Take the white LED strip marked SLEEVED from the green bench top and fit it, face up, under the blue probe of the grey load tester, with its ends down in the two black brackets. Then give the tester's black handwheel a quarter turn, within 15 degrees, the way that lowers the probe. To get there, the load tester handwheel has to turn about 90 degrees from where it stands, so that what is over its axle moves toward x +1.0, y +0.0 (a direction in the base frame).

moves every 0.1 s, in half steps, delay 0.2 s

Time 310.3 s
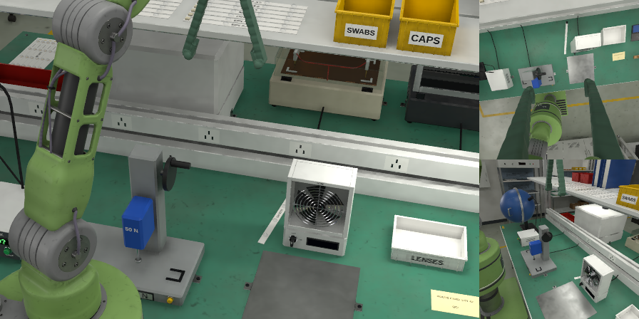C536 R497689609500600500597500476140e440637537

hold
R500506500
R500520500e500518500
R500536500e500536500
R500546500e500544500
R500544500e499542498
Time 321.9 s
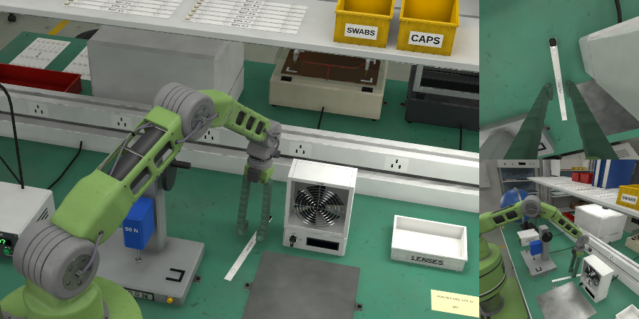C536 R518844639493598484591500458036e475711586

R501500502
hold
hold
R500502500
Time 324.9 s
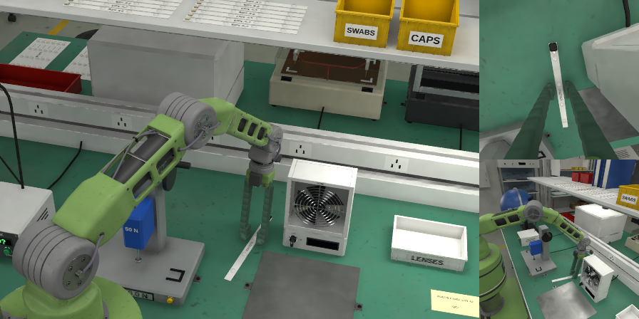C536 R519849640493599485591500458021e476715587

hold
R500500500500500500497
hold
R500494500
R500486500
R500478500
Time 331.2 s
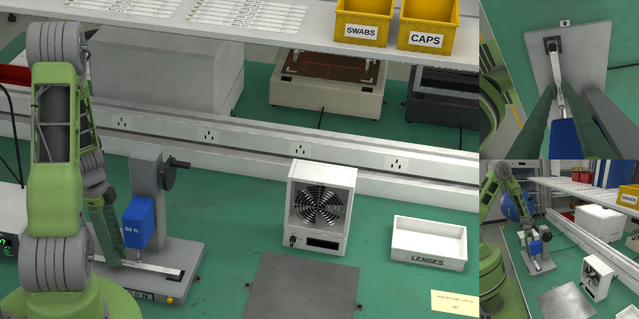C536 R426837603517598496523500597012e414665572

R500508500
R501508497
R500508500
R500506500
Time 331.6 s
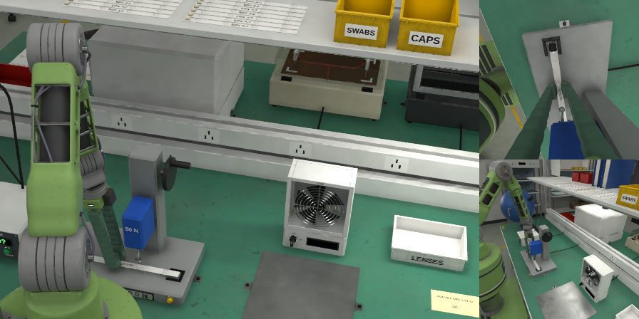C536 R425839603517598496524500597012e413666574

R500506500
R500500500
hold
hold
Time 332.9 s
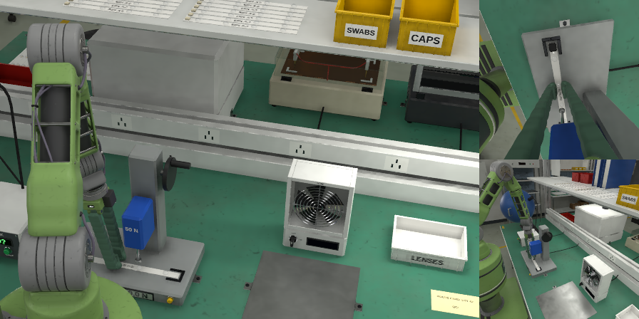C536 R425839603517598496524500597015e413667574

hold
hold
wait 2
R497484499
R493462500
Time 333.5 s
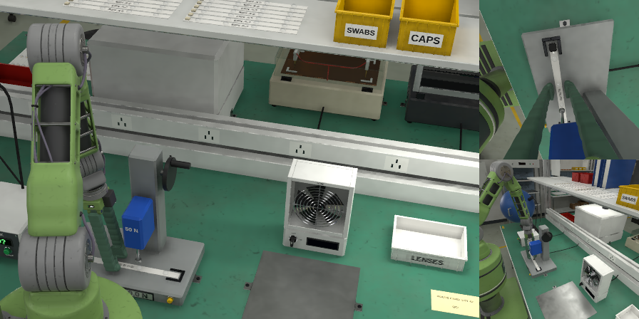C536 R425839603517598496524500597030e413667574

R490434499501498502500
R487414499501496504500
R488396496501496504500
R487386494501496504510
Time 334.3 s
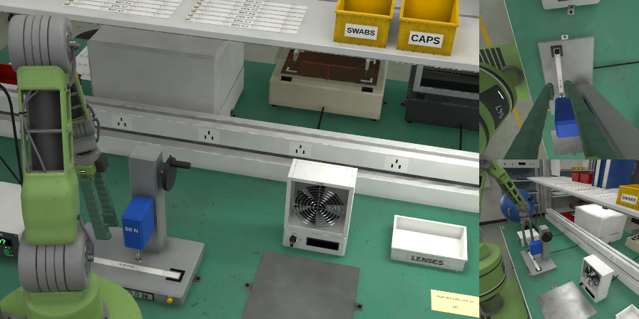C536 R422803602512599499520499598030e415647538

R539390491498502504500
R554394491498502504500
R568400493498502504500
R577408497497502502500
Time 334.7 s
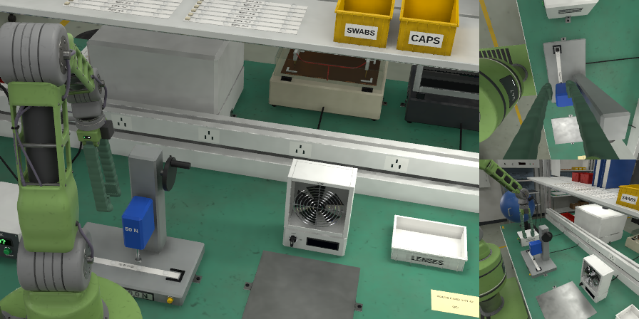C536 R428779600509600500520499598040e417643518

R585418506498502501500
R593430517498502501500
R600448532499504503500
R604468548499502503500
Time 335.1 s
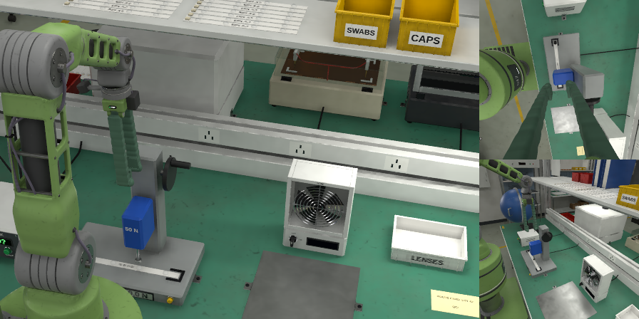C536 R444759600505600500521499598040e418643513

R595494560499502503500
R577518562
R556542552500502500500
R537556538
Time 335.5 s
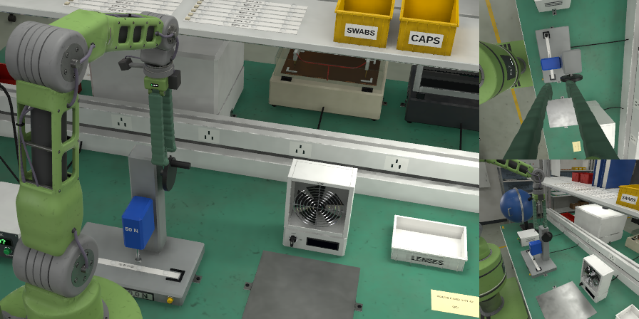C536 R465754610500600500523500597040e427645528

R522560522502500499500
R508558509
R501544502
R500530500
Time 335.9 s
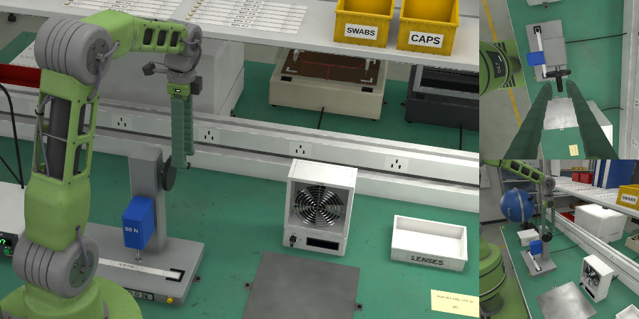C536 R472765617499600499523501597040e432648538

R500514500
hold
hold
R500500500
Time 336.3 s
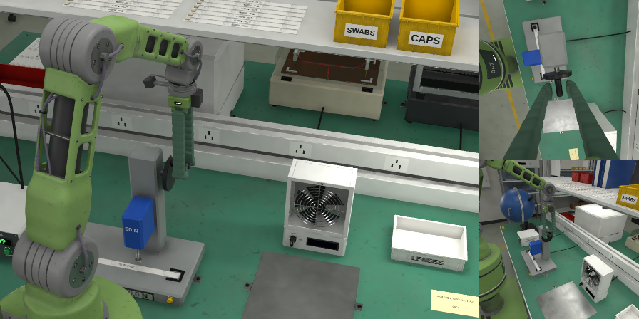C536 R472771617500600500523500597040e432648539

R500502500500500500471
hold
R500500500
hold
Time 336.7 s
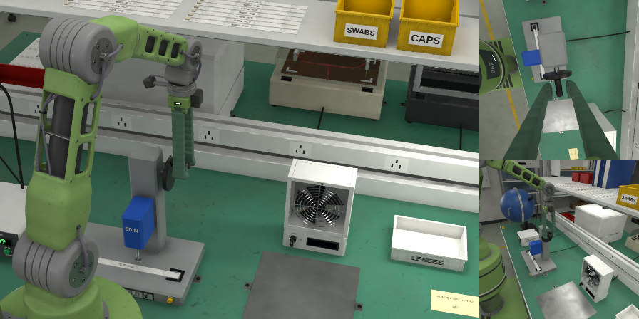C536 R472771617500600500523500597040e432648539

hold
hold
hold
hold
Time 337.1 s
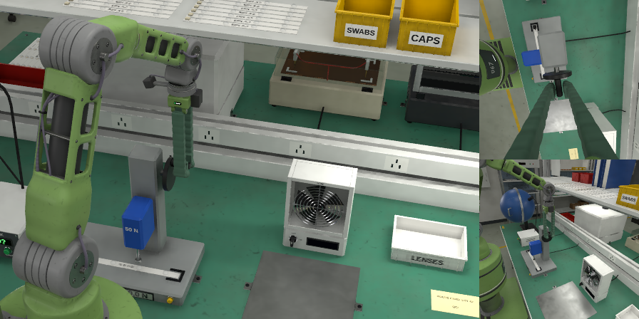C536 R472771617500600500523500597014e432648539

R501500502
R502500506500500500496
R502502511
R503504519502500499500
R505508526
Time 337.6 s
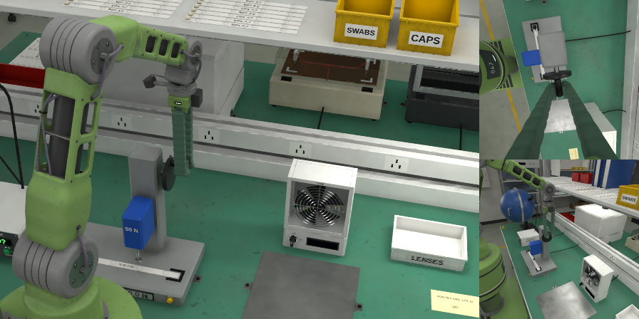C536 R472771618500600500524500597014e433649540

R505514530
R507520532
R506524527
R505528523
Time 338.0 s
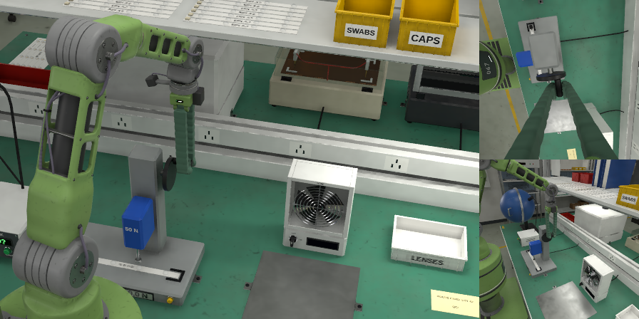C536 R473773623500600499524501597014e435651545

R504530517
R502528511
R502524506
R501518504
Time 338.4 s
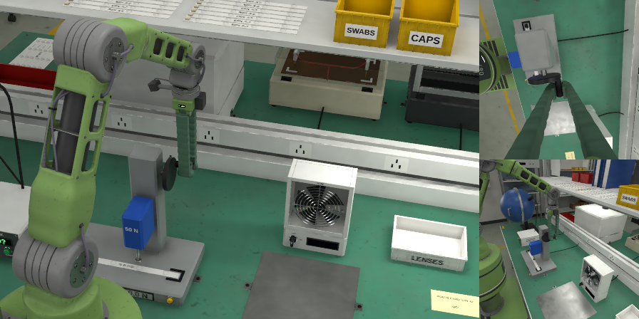C536 R474779626500600499524501597014e436653549

R501512504
hold
hold
hold
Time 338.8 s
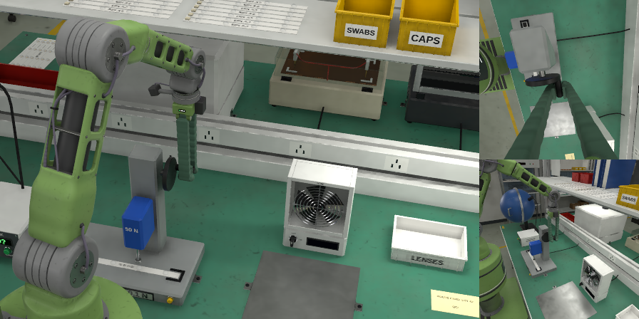C536 R474781626500600500524500597014e437653549

R501500502
hold
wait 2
R500500500
hold
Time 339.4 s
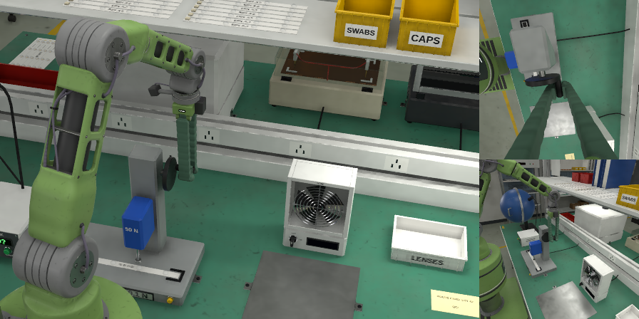C536 R474781626500600500523499597014e437653549

hold
hold
R500500500500500500526
hold
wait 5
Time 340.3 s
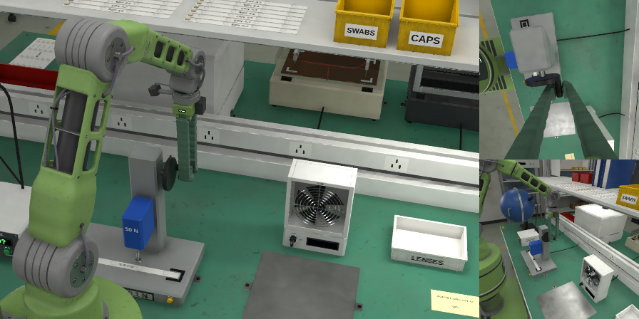C536 R474781626500600501523499597026e437653549

hold
R500498500
R501486502
R502470503
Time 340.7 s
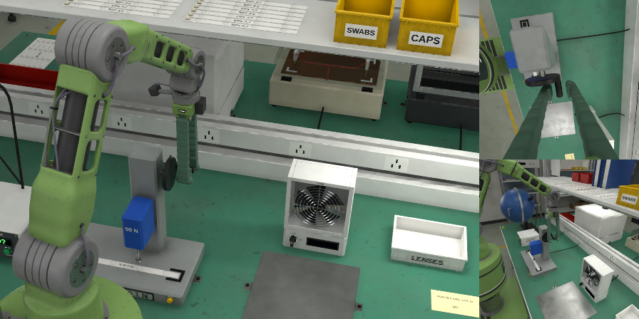C536 R474781626500600500523500597040e437653549

R503446501
R505428497
R509420484
R513422470
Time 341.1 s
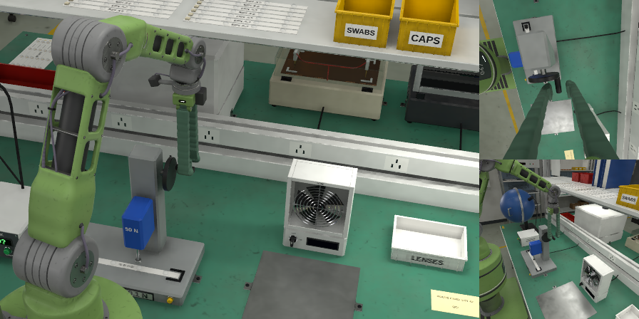C536 R474770626500600501523499597040e435651545

R514432452
R513442443
R509458448
R505474461
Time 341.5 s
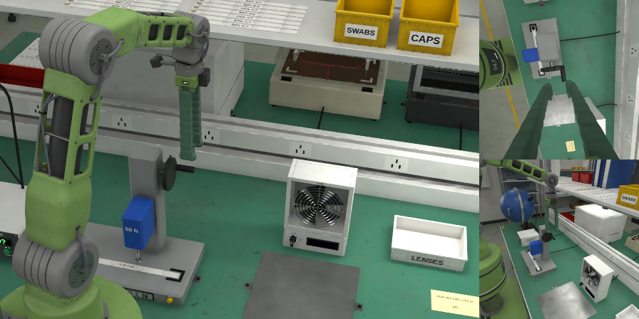C536 R477755617500600501523498597040e432647534

R502490482
R501498494
hold
hold
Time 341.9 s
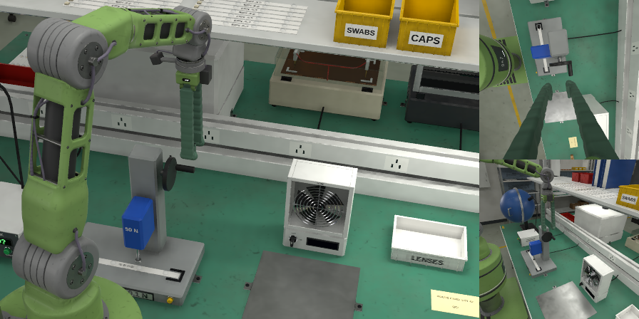C536 R478751612500600501523499597040e430646530

hold
hold
hold
hold
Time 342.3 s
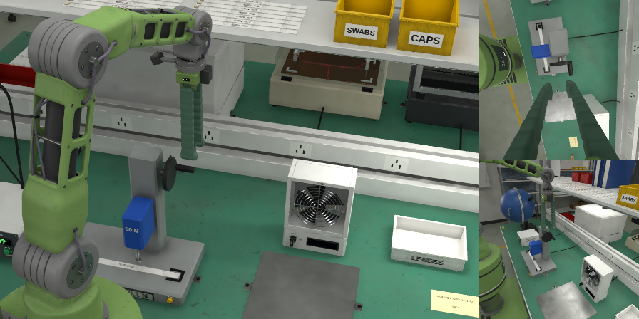C536 R478751612500600500523499597040e430646530

hold
hold
hold
hold
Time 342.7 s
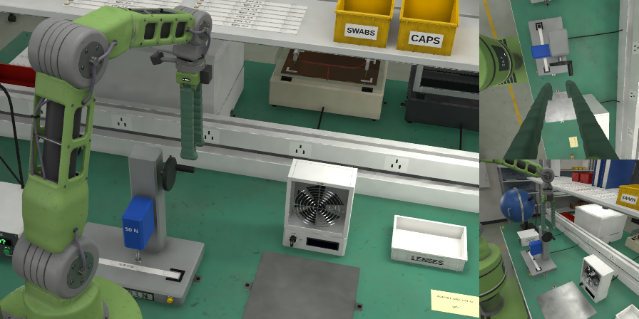C536 R478751612500600500523500597040e430646530

done
